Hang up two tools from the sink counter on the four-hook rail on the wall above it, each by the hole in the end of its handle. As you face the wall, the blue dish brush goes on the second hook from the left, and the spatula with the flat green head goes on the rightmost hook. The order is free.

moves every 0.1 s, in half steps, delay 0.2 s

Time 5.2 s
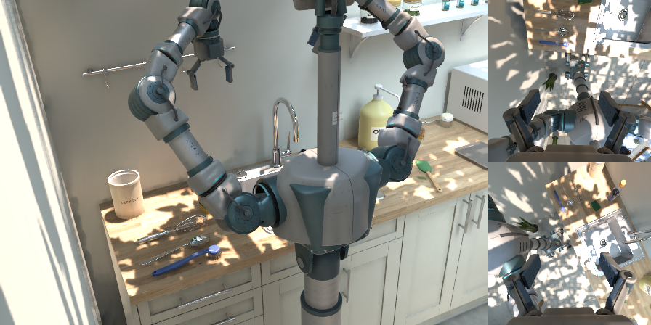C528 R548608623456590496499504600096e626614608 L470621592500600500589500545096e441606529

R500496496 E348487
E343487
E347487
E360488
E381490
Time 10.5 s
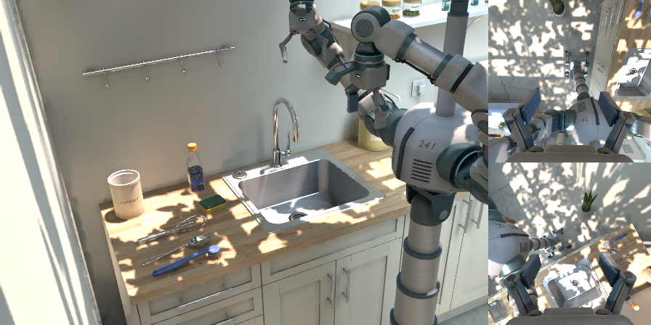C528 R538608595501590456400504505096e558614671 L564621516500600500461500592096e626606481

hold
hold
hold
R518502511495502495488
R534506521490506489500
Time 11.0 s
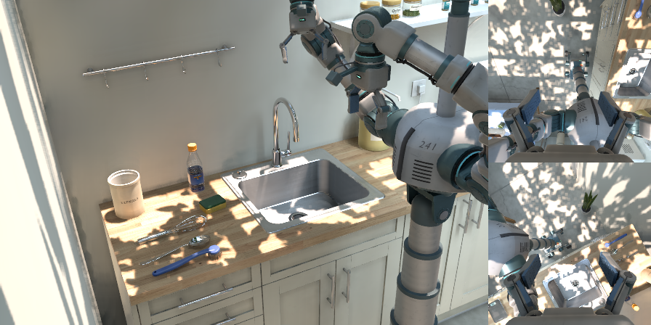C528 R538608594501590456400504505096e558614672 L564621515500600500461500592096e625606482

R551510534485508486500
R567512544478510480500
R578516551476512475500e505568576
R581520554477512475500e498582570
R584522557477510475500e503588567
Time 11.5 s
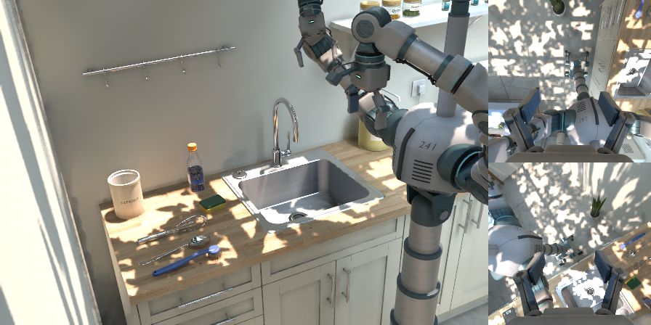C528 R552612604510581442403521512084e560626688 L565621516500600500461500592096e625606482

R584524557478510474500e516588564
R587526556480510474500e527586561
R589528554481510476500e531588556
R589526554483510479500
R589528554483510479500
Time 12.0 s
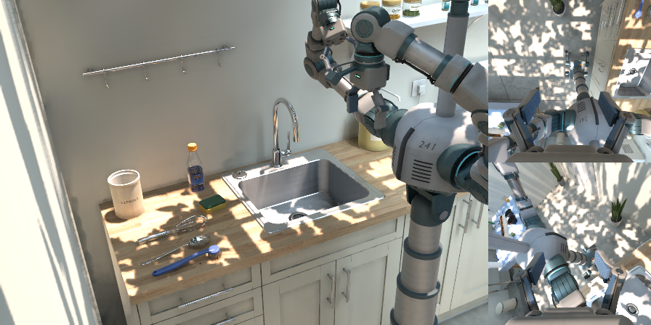C528 R572619619518565426411542515084e564646703 L564621516500600500461500592096e625606482

R588530552485508479500
R588532552487508480500
R588532552488508482500e551584526
R588532552490508483500
R590534551492508483500e555576512
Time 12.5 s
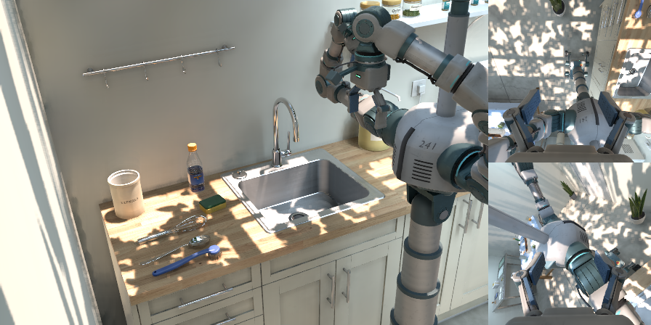C528 R598630635521548415423562516084e578674715 L564621516500600500461500592096e625606481

R589534548493508486500e556574508
R589534546495508486500e547564502
R590536544497506487500e534556497
R590540544501506490500
R588540542502504492500
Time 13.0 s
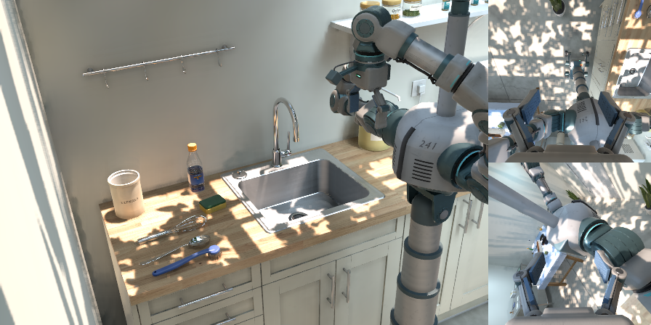C528 R619639647519539410433572517084e589690717 L564621516500600500461500592096e625606481

R591544540506504493500
R591546538509504496500e506504500
R592548536513502499500e499486504
R590552534516500500500e500476506
R589556532522500504500e493454511
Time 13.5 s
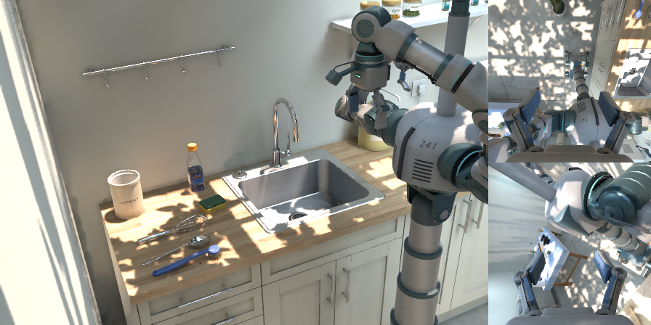C528 R642652659515541410438575524084e595697716 L564621516500600500461500592096e625606481

R587560531525498507500e497448512
R583566532529494510500e527474509
R578570533530492512500e550502505
R571576535531490516500e553508502
R565580538532488519500e532496502
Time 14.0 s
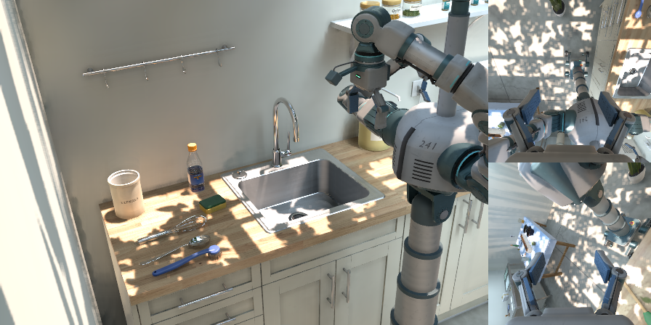C528 R666672668511562422433563541084e602689719 L564621516500600500461500592096e625606481

R555584541530486520500e522492502
R546584545526486519500e512492501
R541586550524484521500e510496501
R535586555520482520500e502498501
R528586557516480519500e500500500
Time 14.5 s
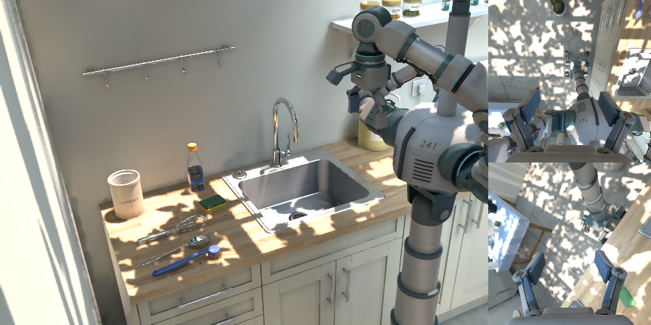C528 R679693678505579439421540546084e609689719 L565621516500600500461500592096e625606481

R524586560512480518500e496506499
R519586561510478517500
R515584562506478518500
R510582565504478518500
R506584566502476515500
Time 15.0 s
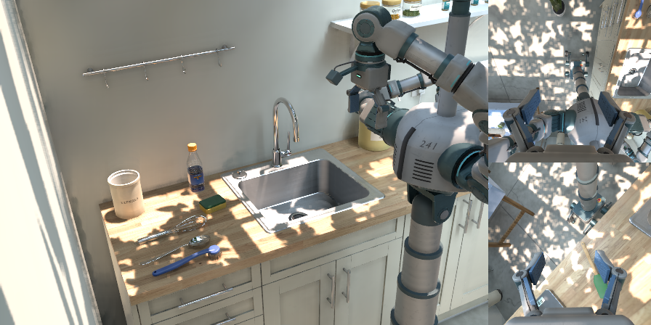C528 R686720695499585448407519533084e610692719 L565621516500600500461500592096e625606482

R501584566500476515500
R495582565498476514500
R488578561498474514500
R483570556498474514500
R485552542497480510500
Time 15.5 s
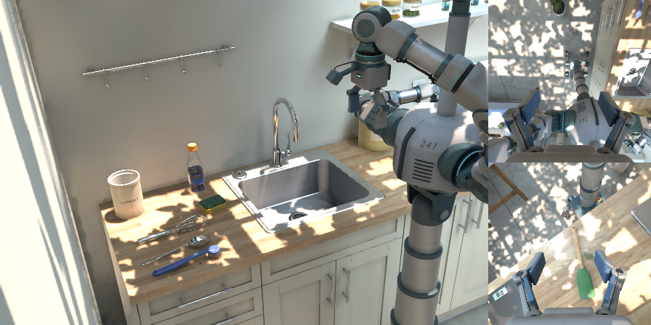C528 R685743713498584445401505512084e611697717 L565621516500600500461500592096e625606482

R489532526498488506500
R493514513501494504500
hold
hold
hold
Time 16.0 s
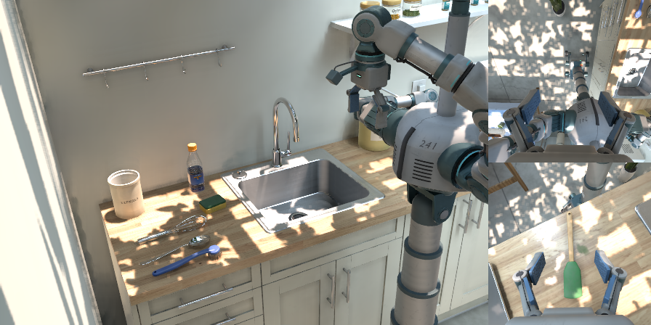C528 R683751719499583444400500502084e611699717 L565621516500600500461500592096e625606481

hold
hold
R503496497
R503494497
hold
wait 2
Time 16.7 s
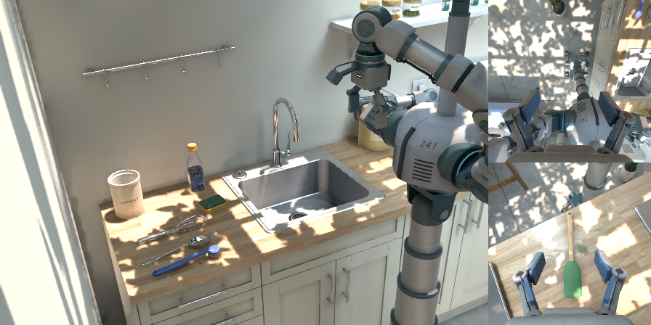C528 R683751719499583444400500502084e611699717 L565621516500600500461500592096e625606481

R499512487
R498530475
R498548462500498500500e487524493
R497560456
R497564456
R499562458
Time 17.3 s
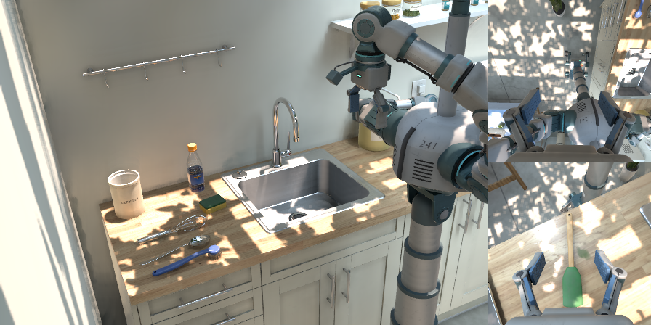C528 R682757714499583444400500501084e610701716 L565621516500600500461500592096e625606481

R499554471
R500548485
R502536494502498501500
R502524499
R500512500
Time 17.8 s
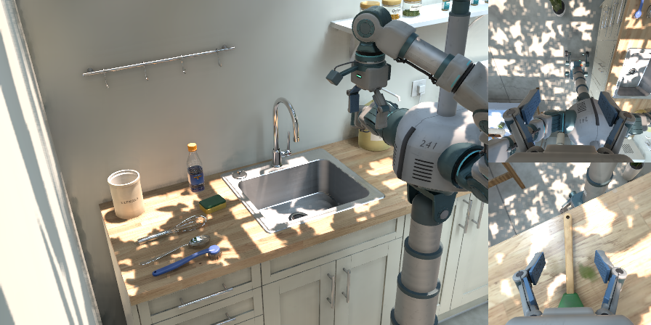C528 R682775705499583444400500501084e609708713 L565621516500600500461500592096e625606481

R501502498
hold
hold
R501498498500500500460
R501500498500500500460
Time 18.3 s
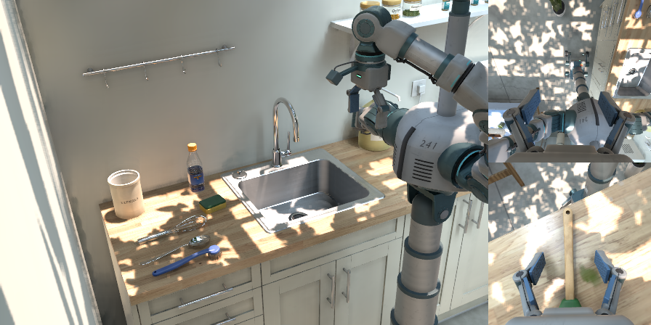C528 R682778705499583445400499500084e610709713 L565621516500600500461500592096e625606481

R501500498500500500460
R501496498500500500460
R501478498500500500460
R501458498500500500468
R499432498500496500500
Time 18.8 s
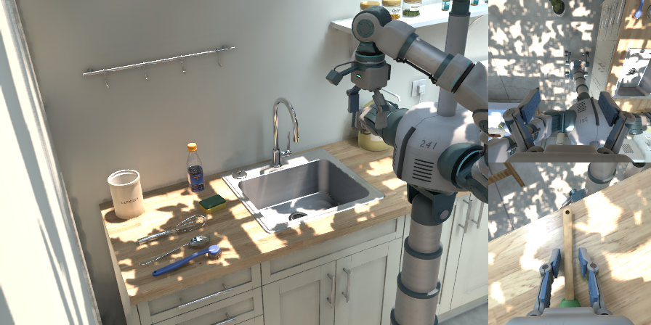C528 R682777705499583444400500500016e609708713 L565621516500600500461500592096e625606481

R497412497500490500500
R493402496498480499500
R488398497498472499500
R485396496496470499500
R483396495496470499500
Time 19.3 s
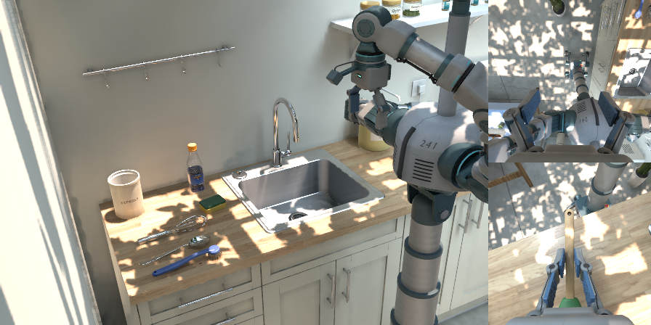C528 R680757705506583445401500489016e603699717 L565621516500600500461500592096e625606481

R475400493496468499500
R469402494496468499500
R465410493496470499500
R467418493498472499500
R477438494498478499500
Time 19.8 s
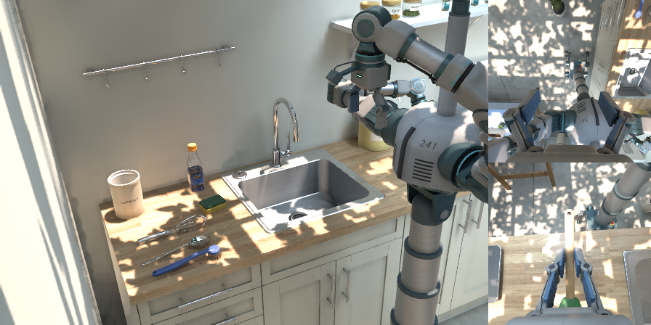C528 R672728704525582449409501458016e582675717 L565621516500600499461500592096e625606481

R486460496498486499500
R496482499
R502494501
hold
hold
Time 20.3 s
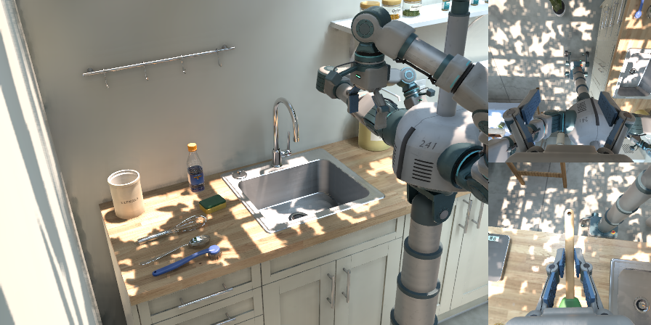C528 R668719703531582451415501447016e575665714 L564621516500600500461500592096e625606481

hold
hold
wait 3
R493482496500492500500
R477464494500484500500e467448477
R461442492500478500500e447424459
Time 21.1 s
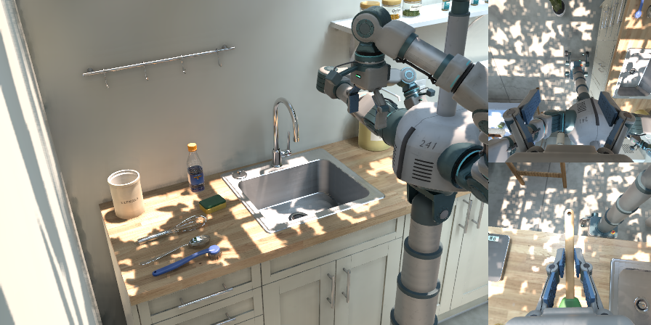C528 R668718703531582451415500447016e573664713 L564621516500600500461500592096e625606481

R447428490500472500500e433412439
R439420490500466500500e423416422
R433418489498464499500
R428422489498466499500
R426430491498468499500
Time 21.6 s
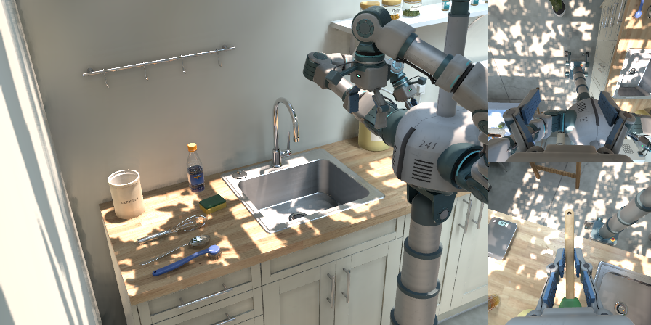C528 R655701702543582462432501426016e554642694 L564621516500600500461500592096e625606481

R424434490498468499500
R420436489498468499500
R418440491498468499500
R415442492498466501500e455496381
R413446492498468501500e466498384
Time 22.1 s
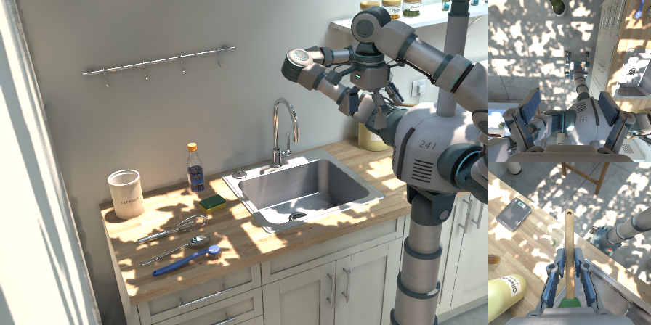C528 R632682699555581477460502409016e535636663 L564621516500600500461500592096e625606481

R413446492498468499500e474504386
R411450491498468499500
R409454493500468500500
R406456494500468500500
R406456496500468500500e504510414
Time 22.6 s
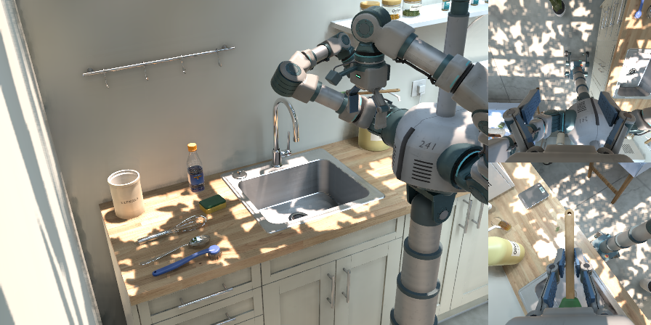C528 R607668696561579496491502400016e529638632 L564621516500600500461500592096e625606481

R404458495500466500500
R402462495499466502500
R402464495499466502500
R402464497500466500500e513502450
R401466499500466500500e515498458
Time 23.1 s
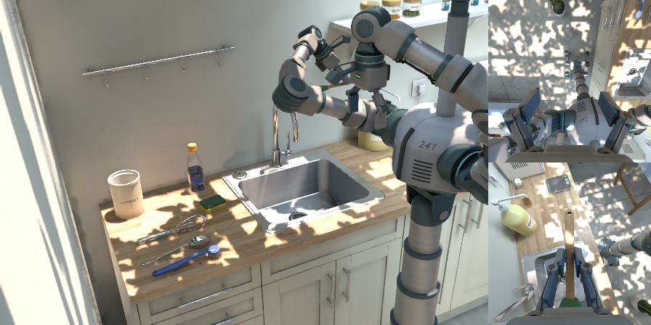C528 R580657695560579516523502403016e531641612 L564621516500600500461500592096e625606482

R399470498500464500500e513498466
R399472498500464500500e511498474
R399472500500464500500e511494482
R402474503501464502500
R404476504501462502500
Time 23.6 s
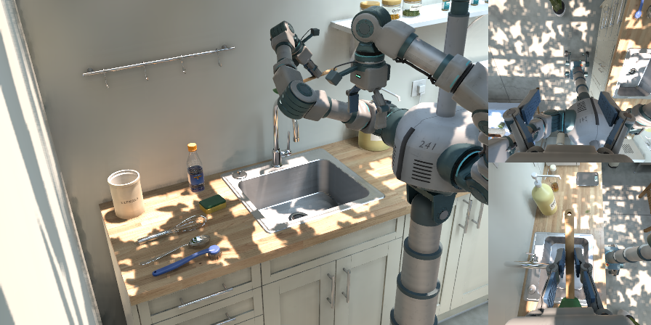C528 R555650694554577533551502414016e534641604 L564621516500600500461500592096e625605482

R406478504499462502500
R407480507500462500500
R413482508502462501500
R417484509501462502500e504484507
R418484512499462502500e505480512
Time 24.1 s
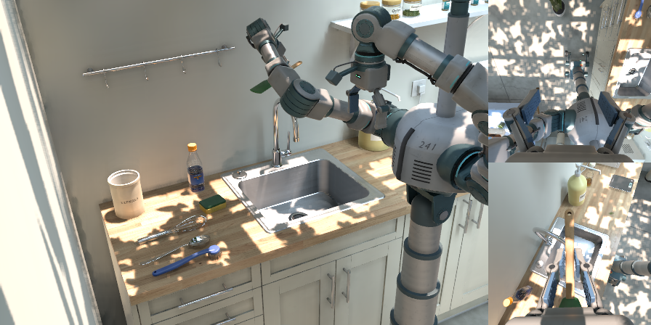C528 R528644695540577550577502436016e535639603 L564621516500600500461500592096e625606482

R424486513499462502500e502484515
R429488517501462502500e500486515
R435490518502462501500e500486515
R441490520502462501500
R447492521501462502500
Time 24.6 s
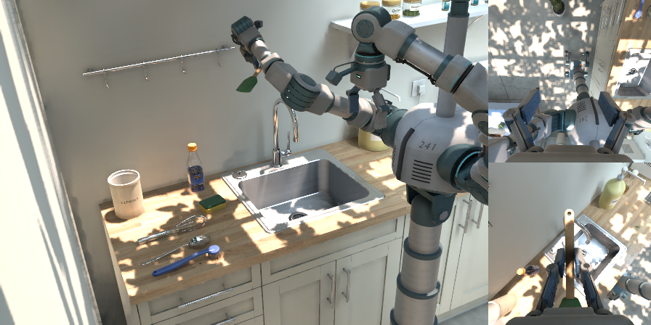C528 R504640698518576563595502470016e536634606 L564621516500600500461500592096e625605482

R453494523501462502500
R460492525501464502500
R468494527499464502500
R475496524499468502500
R485494519501476502500
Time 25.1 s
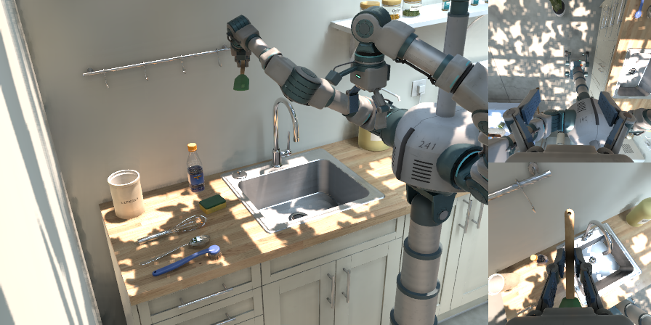C528 R490639704495575566600502504016e538629610 L564621516500600500461500592096e625606481

R491494512501484502500
R497496505500492500500
hold
hold
hold
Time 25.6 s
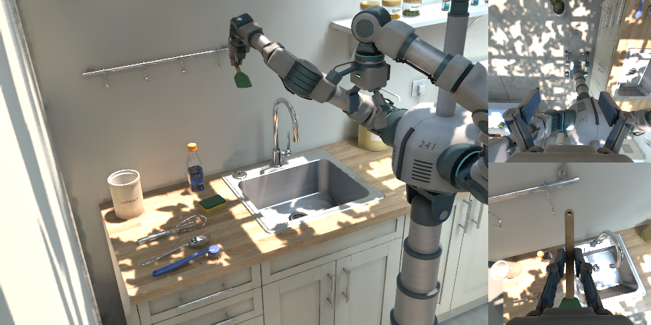C528 R486639708484574565598503521016e539626612 L564621516500600500461500592096e625606481

hold
hold
R507494498
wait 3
R488502507
R471508517
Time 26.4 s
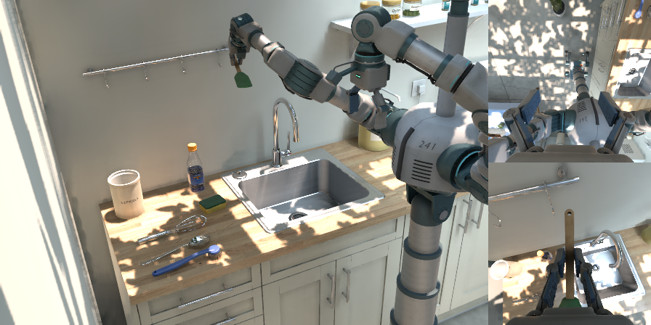C528 R486639708484574565598503521016e539626612 L564621516500600500461500592096e625606481

R458514526
R454518527498498501500
R466520520
R482518512
R497508503
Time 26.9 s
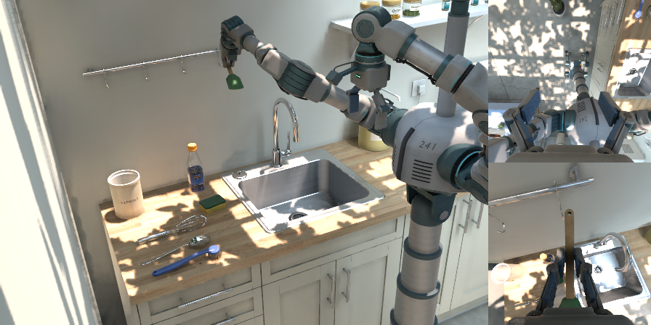C528 R477642713485575564598503520016e535629621 L564621516500600500461500592096e625606481

hold
hold
R505494497
hold
R502502499502500501500
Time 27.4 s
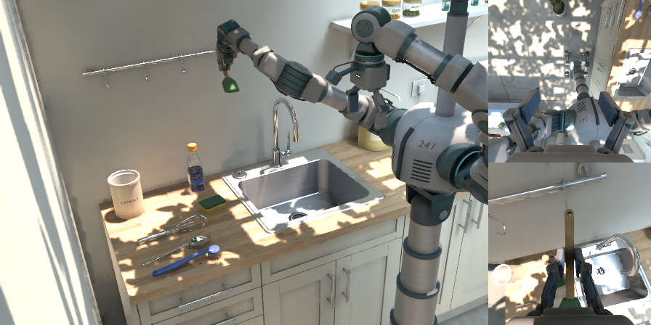C528 R474645715484575564598503521016e534631623 L564621516500600500461500592096e626606481

R502508499
R502514499504500501500
R504516499506500502500
R506516500510500503500
R506516500515498506500
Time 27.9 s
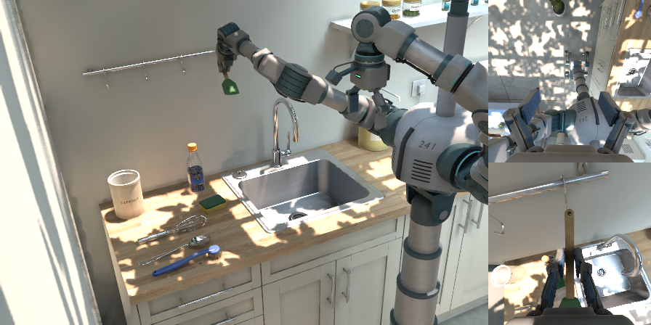C528 R474648715483573566598503521016e533633620 L564621516500600500461500592096e626606481

R506516502517498507500
R506514500519498507500e497524466 L505498497
R506514502521498508500
R506514502521496508500
R503516503523496508500
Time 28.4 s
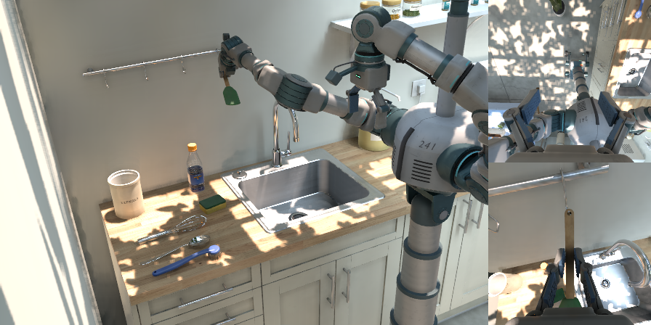C528 R474654716478561576597506523016e532639610 L564621516500600500461500592096e626606481

R503516503525496509500
R505516505525498509500
R505516505525498509500
R504516507525496509500
R504516509525496507500
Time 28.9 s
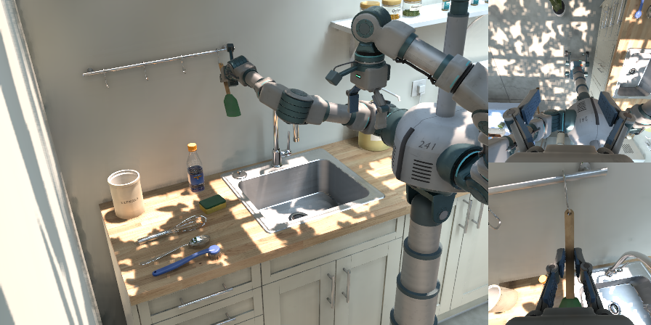C528 R474659717472543586596507527016e532647603 L564621516500600500461500592096e626606481

R504514509525498507500
R502514509525498509500
R501512511525496509500
R503512513527496507500
R503512513527498507500
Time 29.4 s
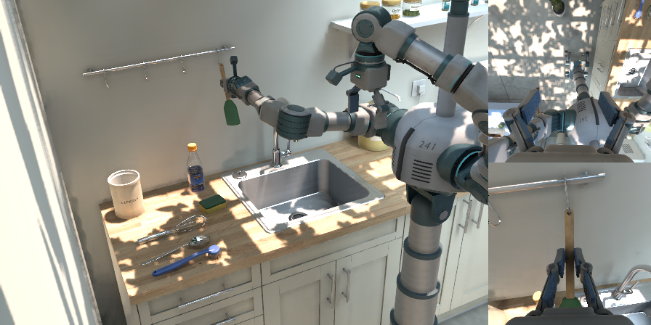C528 R474664720468520592595508532016e530658599 L564621516500600500461500592096e626606481

R503510513525498509500
R500508515525498509500
R502508517527498507500
R501508519527498507500
R501506521527498507500
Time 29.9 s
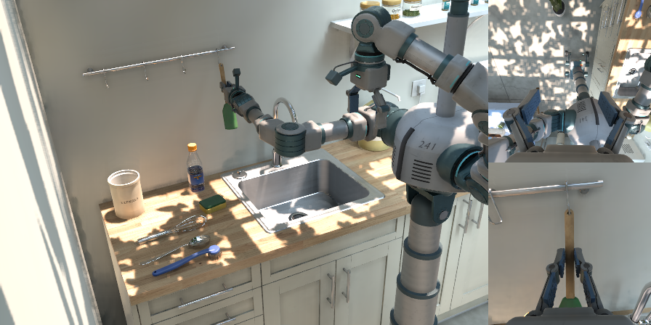C528 R473668724465495594593506535016e528675601 L564621516500600500461500592096e626606481

R501504521525496507500
R498502522525496507500
R496502522527496507500
R496502524528496505500
R493502525528496505500
